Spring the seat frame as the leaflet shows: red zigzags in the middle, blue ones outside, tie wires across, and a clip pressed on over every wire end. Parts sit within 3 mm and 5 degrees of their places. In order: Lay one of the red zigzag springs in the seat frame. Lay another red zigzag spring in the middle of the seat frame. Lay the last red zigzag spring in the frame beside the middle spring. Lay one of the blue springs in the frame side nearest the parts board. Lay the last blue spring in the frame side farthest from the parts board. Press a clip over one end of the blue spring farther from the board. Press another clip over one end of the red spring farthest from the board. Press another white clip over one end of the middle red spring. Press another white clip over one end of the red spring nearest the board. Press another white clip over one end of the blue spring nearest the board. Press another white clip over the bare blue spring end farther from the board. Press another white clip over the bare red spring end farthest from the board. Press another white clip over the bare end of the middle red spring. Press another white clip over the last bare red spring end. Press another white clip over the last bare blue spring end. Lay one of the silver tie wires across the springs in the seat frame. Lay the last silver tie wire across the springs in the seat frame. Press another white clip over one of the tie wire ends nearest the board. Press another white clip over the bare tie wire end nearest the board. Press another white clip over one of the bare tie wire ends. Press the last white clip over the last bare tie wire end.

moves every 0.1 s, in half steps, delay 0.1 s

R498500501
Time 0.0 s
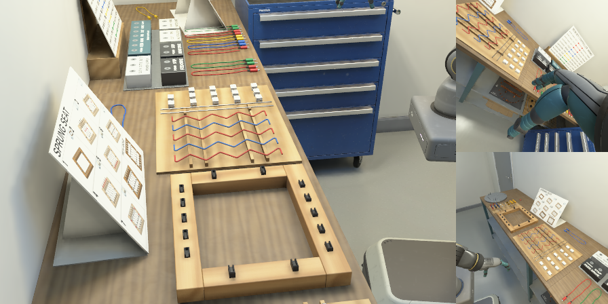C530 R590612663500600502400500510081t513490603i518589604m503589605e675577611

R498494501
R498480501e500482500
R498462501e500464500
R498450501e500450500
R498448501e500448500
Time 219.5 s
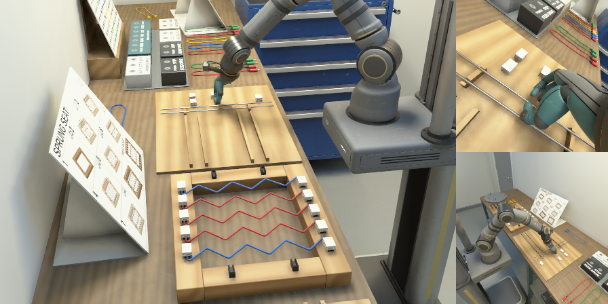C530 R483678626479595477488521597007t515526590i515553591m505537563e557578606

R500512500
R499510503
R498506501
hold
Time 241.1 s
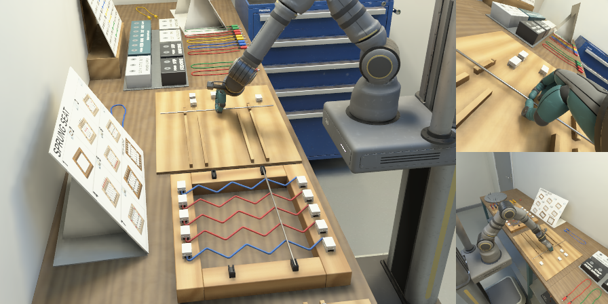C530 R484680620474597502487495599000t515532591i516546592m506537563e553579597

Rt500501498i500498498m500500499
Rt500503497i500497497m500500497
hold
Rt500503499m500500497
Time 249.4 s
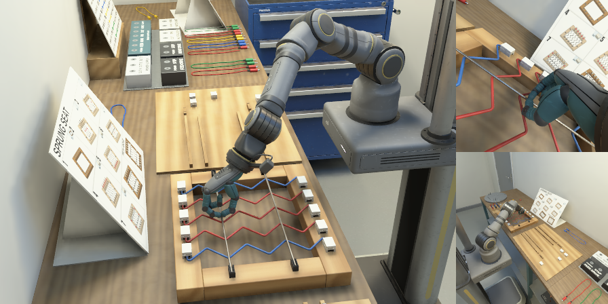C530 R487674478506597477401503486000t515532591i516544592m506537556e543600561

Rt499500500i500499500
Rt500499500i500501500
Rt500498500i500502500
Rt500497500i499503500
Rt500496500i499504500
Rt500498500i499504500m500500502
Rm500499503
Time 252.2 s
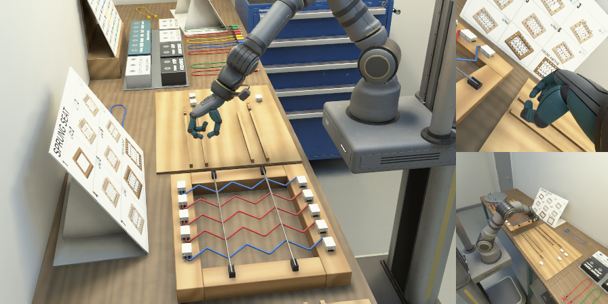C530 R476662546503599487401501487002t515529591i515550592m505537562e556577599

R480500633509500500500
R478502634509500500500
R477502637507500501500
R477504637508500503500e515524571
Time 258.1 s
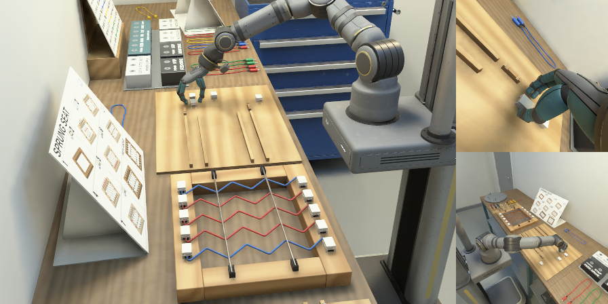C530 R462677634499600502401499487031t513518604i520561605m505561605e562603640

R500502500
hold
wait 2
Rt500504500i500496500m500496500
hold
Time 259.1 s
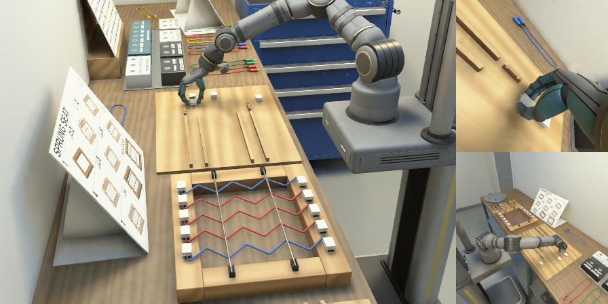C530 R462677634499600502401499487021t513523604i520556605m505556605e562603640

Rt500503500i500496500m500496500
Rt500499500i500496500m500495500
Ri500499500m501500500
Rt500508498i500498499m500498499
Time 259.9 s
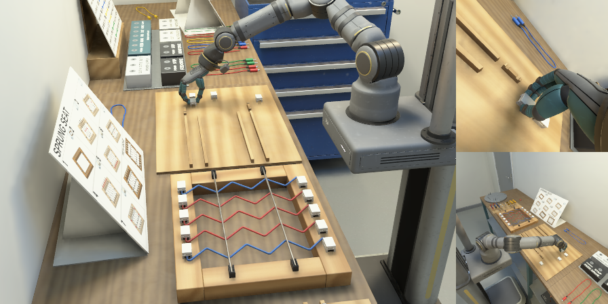C530 R463676634499600502401499487014t513527604i520553605m505553605e562603640

R504450480
R505442462e513466487
R511440436
R517444409
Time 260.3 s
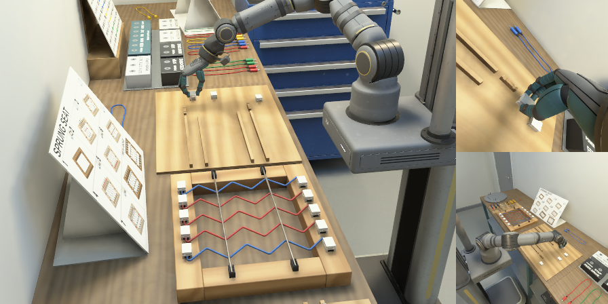C530 R463668630499600502401499487014t513526604i520553605m505553605e564598639

R521452386
R523462372
R523470368
R523476368e496448430
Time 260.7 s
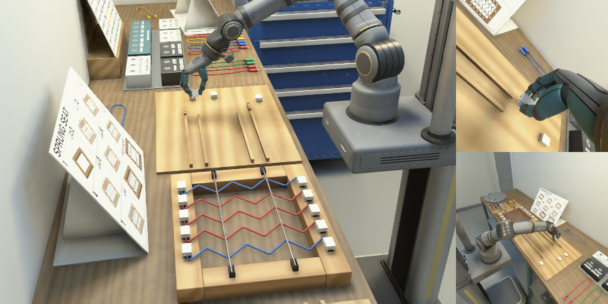C530 R467660610499600502401499487014t513526604i520553605m505553605e565587630

R523482368
R523486368
R522492366
R521494364
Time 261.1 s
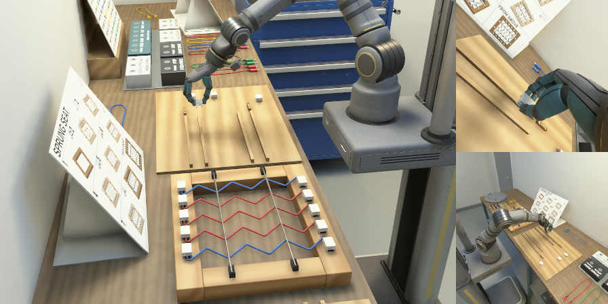C530 R471657587499600502401499487014t513526604i520553605m505553605e565578617

R523496363e486482431
R521498364e482490437
R522502366e478498442
R521502364e474506444
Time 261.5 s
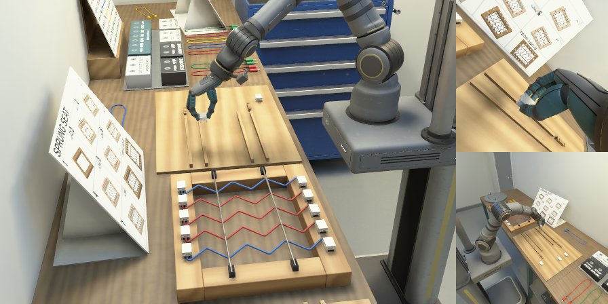C530 R475656564499600502401499487014t513526604i520553605m505553605e562574604

R521504364e469512446
R522508366e463518445
R522514370e461522444
R522520379e461526444
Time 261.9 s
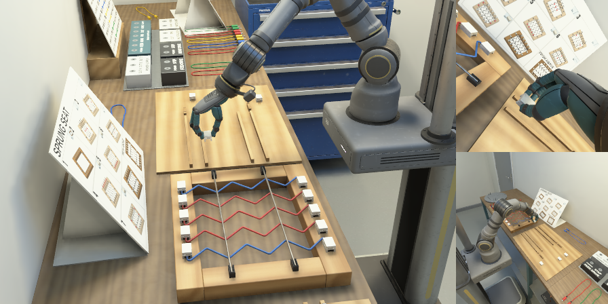C530 R479658540499600502401500487014t513526604i520553605m505553605e557576595

R520522396e465528448
R515526419e471528456
R510526444
R504524469
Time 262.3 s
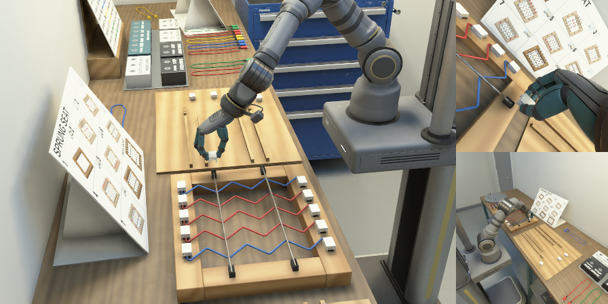C530 R482662522499600503401500487014t513526604i520553605m505553605e551581585

R502516486
hold
hold
hold
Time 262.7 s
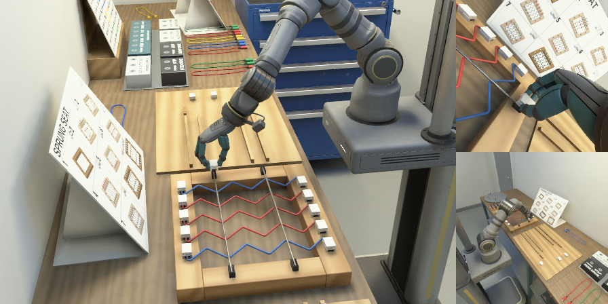C530 R483664519499600502401499487014t513526604i520553605m505553605e549583583

R501500502t501516494i499491497
hold
hold
hold
hold
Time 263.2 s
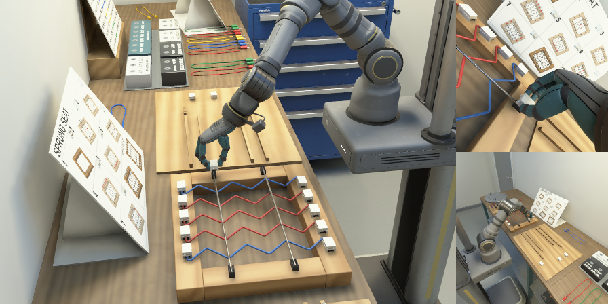C530 R483665519499600502401499487014t513526604i520553605m505553605e549583583

R499498503
hold
R500500504
R499500503
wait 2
R499500503501500502500
R499504503501498502500
R499508503500498504500
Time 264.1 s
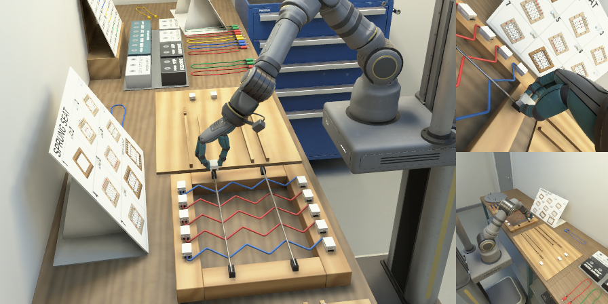C530 R483665520499600502401499487014t513526604i520553605m505553605e549583583

R501510502500498504500
R501512502500498504500
R501512502500498504500
R499512503
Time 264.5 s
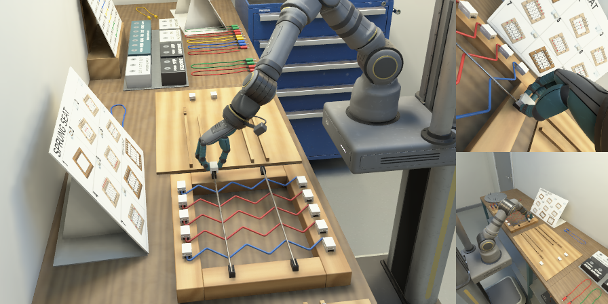C530 R483666520496600503401497486014t513526604i520553605m505553605e549583582

R499512503
R501512502
R501510502
R501510502
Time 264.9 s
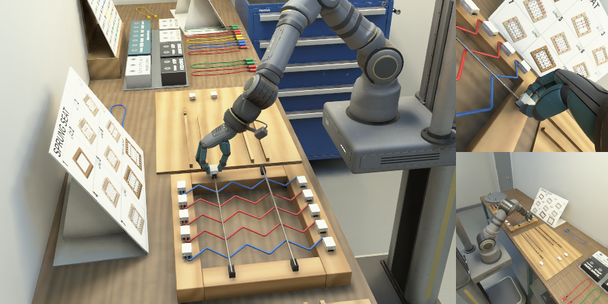C530 R483669520495600502401495485014t513526604i520553605m505553605e549583581

R499508503
R499508503
hold
hold
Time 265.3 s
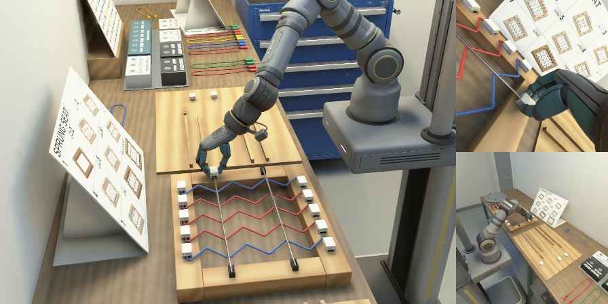C530 R483670520495600502401495485014t513527604i520553605m505553605e548584581

Rt500515495
R499498503t500507498i499496499m500496498
R499490503t500499500i500501500m500500501
R497480513m500501500
R496470527t500499500i500502500m500502500
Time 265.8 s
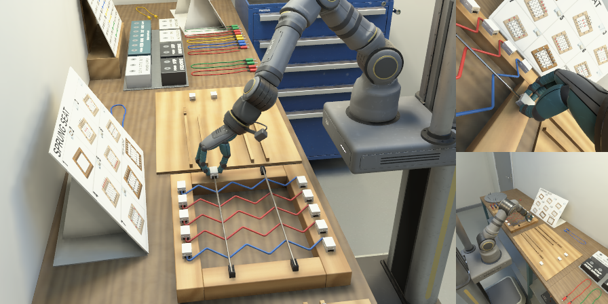C530 R482669520495600502401495485016t513525604i520554605m505554606e548584581

R492466551t500499500i500502500m500502499
R488468575t500497500i500504500m500504500
R484474598499500498500t500494500i500505500m500506500e532470551
R481478615i500505500e535472556
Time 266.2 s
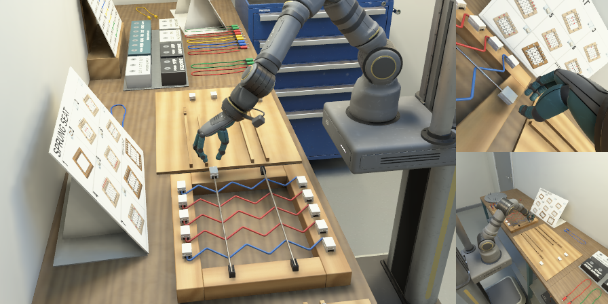C530 R481664529495600502401495485021t513523604i520557605m505557605e552580585

R479484627t500496500e533476557
R477488632
R475492633501502497500
R475492633t500499501
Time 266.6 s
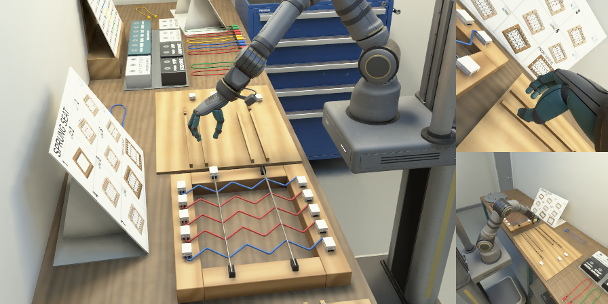C530 R477661551496600502401496485029t513519604i520561605m505561605e558575595

R477494632
R477494632499500498500e516508568
R477498632499500498500e512518577
R475498633e511526584
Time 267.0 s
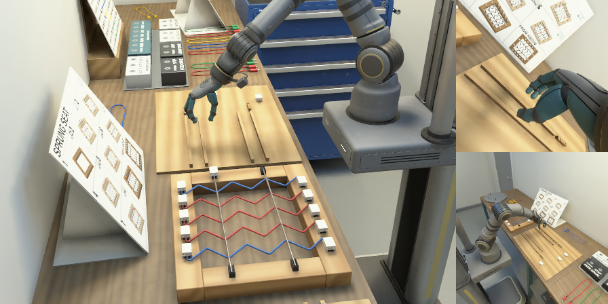C530 R473660573497600502401497485030t513518605i520561605m505561605e562574605

R477500632501500497500e511532584
R477502632e511540584
R478504634e510546582
R478508634499502498500e510552578
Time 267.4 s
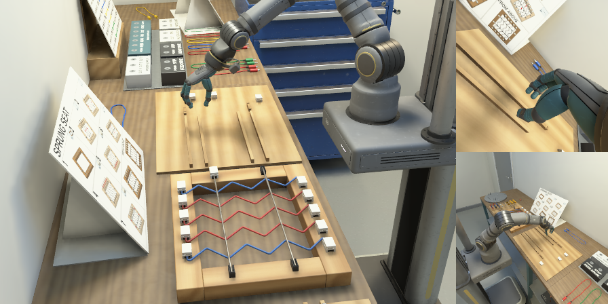C530 R469660596498600502401499486030t513518605i520561605m505561605e564580619

R479510631e508556574
R478512630e505562567
R478516630
R478520630502500499500
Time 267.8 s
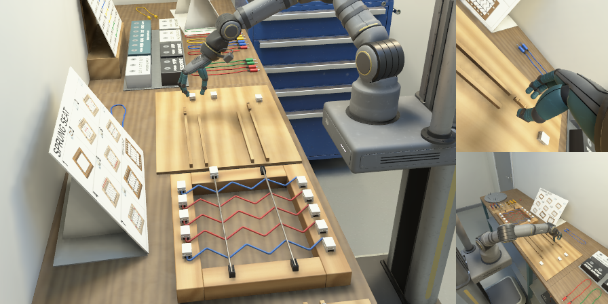C530 R465662619499600501401499486030t513518605i520561605m505561605e565589633

R481526619
R482532603
R487536581
R489536559
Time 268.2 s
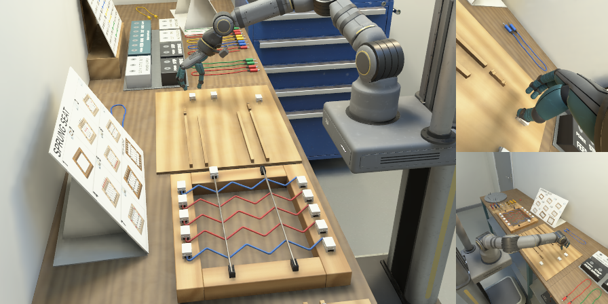C530 R462667639500600502401500486030t513518605i520561605m505561605e564601641

R493532535
R496524518
R496514506
R498506501500500500500
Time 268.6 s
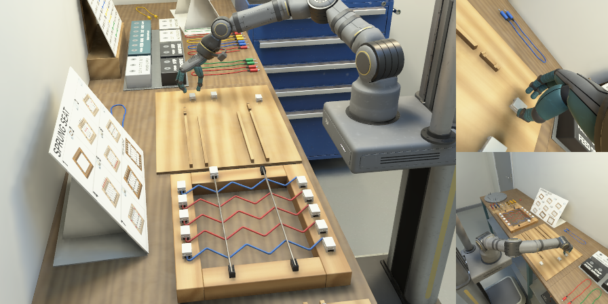C530 R461672645500600502401500486030t513518605i520561605m505561605e563607643

hold
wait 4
R501500497
hold
hold
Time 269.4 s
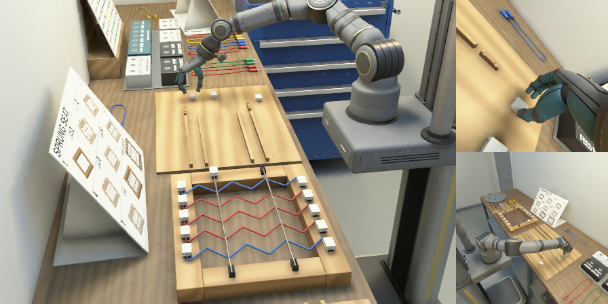C530 R461673645500600502401500486030t513518605i520561605m505561605e562607643

hold
R500502500
R501506502
R502514504500502500500
R502520504
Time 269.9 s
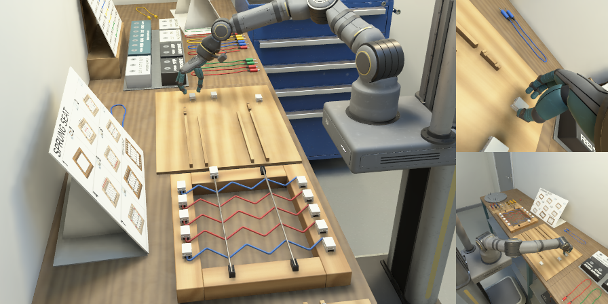C530 R461673645500600502401500486030t513518605i520561605m505561605e562607643

R501520502
R500518500
R500512500
R500508500
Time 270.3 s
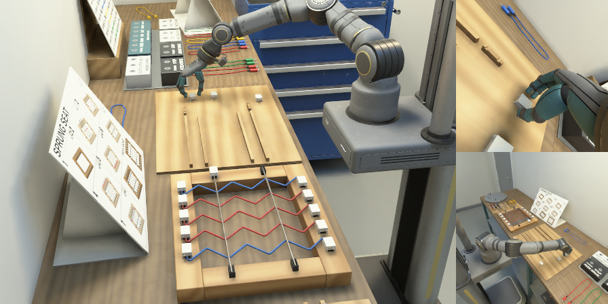C530 R461676646500600502401500487030t513518605i520561605m505561605e562608643

R500504500
hold
hold
hold
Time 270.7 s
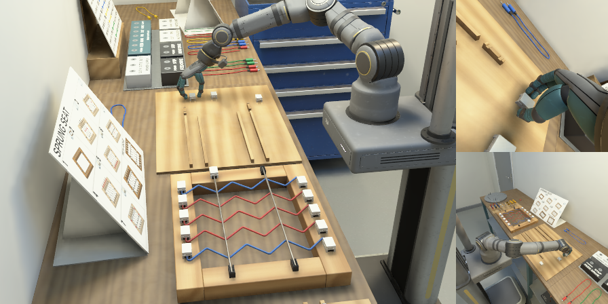C530 R461678646500600502401500487030t513518605i520561605m505561605e562609643

hold
Rt500506500i500495500m500495500
hold
Rt500506500m500495500
Rt500505500i500495500m500495500
Rt500505500i500495500m500495500
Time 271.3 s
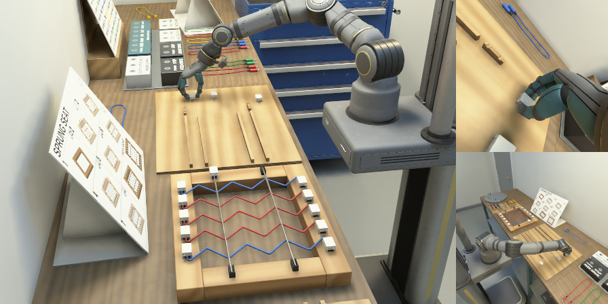C530 R461678646500600502401500487020t513523605i520556605m505556605e562609643

Rt499505500m500495500
Rt500503499i499500500m500499499
Rt500510497i499497499m500497498
Rt501517494i499494498m500494497
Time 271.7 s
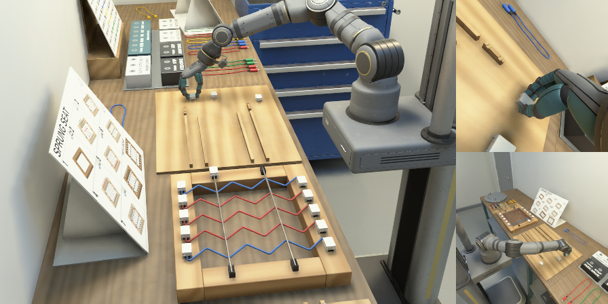C530 R461677646500600502401500487016t513525605i520554606m505554606e562609643

Rt502520493i499491497m500491496
Rm500490496
Ri498490497
R499496498
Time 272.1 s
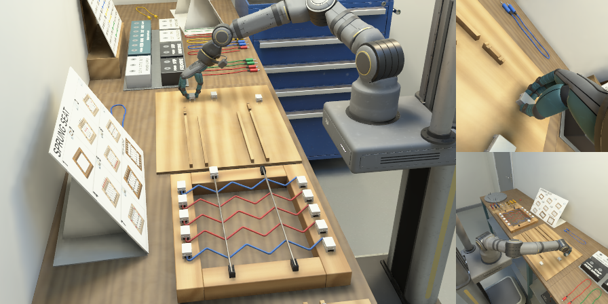C530 R461678646500600502401500487014t513527604i520554605m506553605e562609643

R499490498m499490496e504502503
R501476497
R504462494
R507448479
